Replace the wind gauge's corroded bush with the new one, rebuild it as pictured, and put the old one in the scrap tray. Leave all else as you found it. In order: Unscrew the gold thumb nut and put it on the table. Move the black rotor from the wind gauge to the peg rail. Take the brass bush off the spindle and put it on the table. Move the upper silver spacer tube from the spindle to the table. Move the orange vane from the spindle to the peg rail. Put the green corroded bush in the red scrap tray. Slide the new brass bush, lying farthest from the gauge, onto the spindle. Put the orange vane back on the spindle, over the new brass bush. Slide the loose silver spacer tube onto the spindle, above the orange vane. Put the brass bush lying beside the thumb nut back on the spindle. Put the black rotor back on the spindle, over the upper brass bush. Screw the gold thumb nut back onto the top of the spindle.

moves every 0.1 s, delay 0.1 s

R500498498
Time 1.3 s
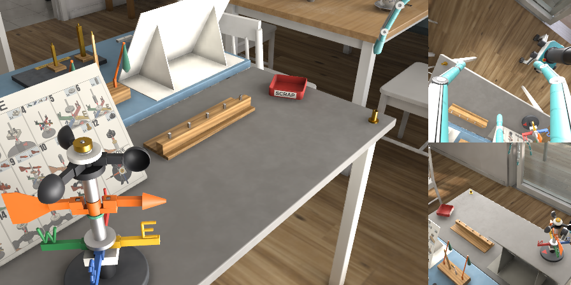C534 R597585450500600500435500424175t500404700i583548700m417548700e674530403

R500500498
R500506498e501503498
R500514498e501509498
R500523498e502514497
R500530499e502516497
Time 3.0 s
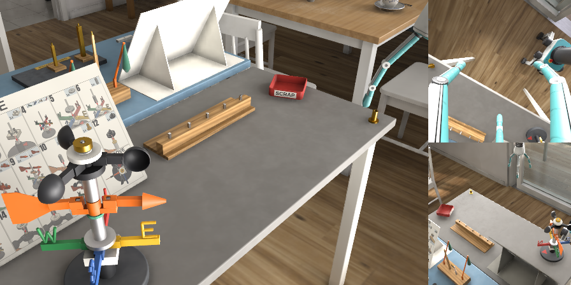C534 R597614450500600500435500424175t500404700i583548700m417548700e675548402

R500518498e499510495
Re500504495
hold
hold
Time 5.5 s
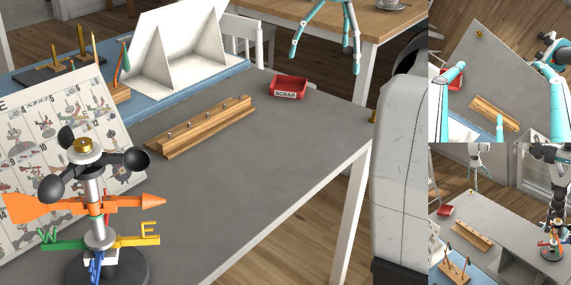C534 R570620532500600500444500417175t500404700i583548700m417548700e654551487

B532467509
B526473507
B519480506
B512487504
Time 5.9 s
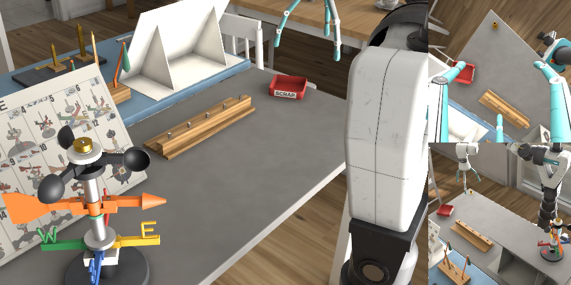C534 R564620548500600500446500416175t500404700i583548700m417548700e647551509

hold
hold
hold
hold
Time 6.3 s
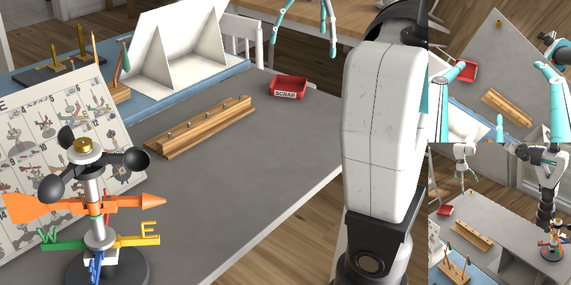C534 R562620552500600500447500415175t500404700i583548700m417548700e645551514

hold
hold
hold
hold
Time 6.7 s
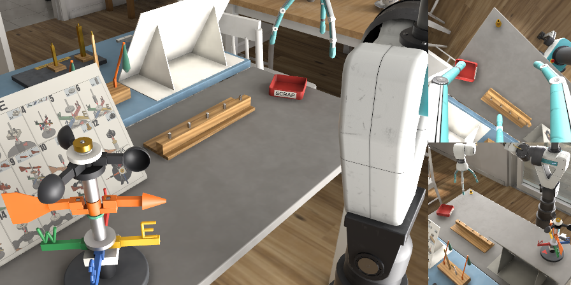C534 R562620551500600500447500415175t500404700i583548700m417548700e645551514

hold
hold
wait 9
R492492493500503500500t500503501i496498501m504498501
R482485486500507500500t500514504i482490506m518490506
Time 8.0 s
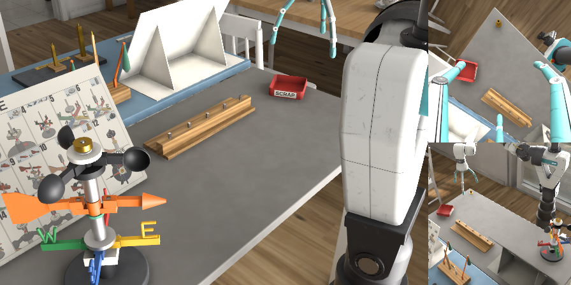C534 R562620552500600500447500415175t500404700i583548700m417548700e645551514

R464478474500514500500t500504500i497498500m503498500
R450476463500520500500t500503498i498499498m502499498
R439476454500524500500t500503497i500500496m500500496
R435478449500527500500t500511502i487493503m513493503e426572544
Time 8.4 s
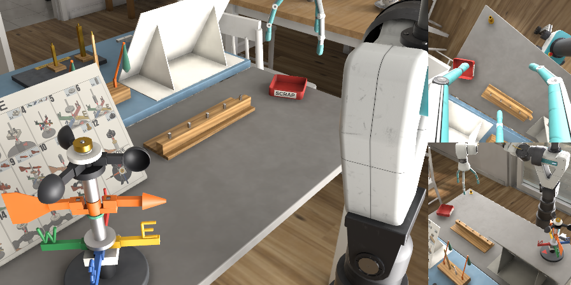C534 R556616547500600500440500420160t500412701i574543702m426543702e640557519

R441481452500526500500t500501500i501500499m499500499e430552535
R449483457500524500500t500502500i499500499m501500499e439525525
R457485462500521500500m497501497e452503517
R456486459500522500500t500508499i494497499m506497499e452492514
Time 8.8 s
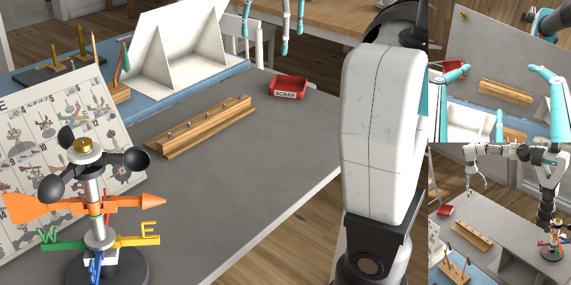C534 R535610532500600500419500441152t500417700i571541700m429541700e618576531

R449486453500526500500t500510500i491494500m509495500e445489514
R442485445500531500500t500511500i490494500m511494500e436481512
R439485438500534500500t500512500i490494500m510494500e434471509
R438484435500536500500t500511500i490494500m510494500e435458504
